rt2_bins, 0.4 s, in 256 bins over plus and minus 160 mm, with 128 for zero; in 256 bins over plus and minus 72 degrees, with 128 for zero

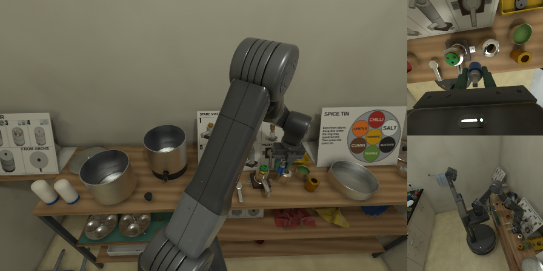R 337 -463 919, 0 0 -100, -26 -97 0, 33. Base. Camera -87 -23 1531, 74 -18 -65, -24 -97 0

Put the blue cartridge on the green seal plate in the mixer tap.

0 156 164 144 127 129 141 255 128 128 128
